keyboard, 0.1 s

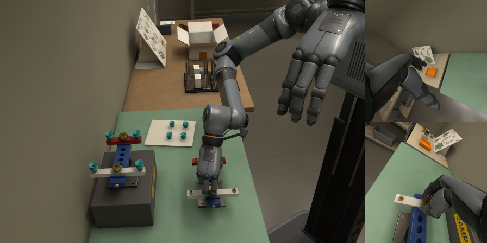R 62 764 719, 2 100 0, -33 1 -95, 19, tips 16 29 123, 25 64 124, 6 65 124, -14 42 56. L 191 287 470, 0 100 0, 65 0 76, 96, tips 17 13 122, 29 -106 123, 6 -107 125, -18 -107 121. Base. Camera 875, -2 58 82, 100 4 0

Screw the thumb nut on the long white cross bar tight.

R> e11 x15
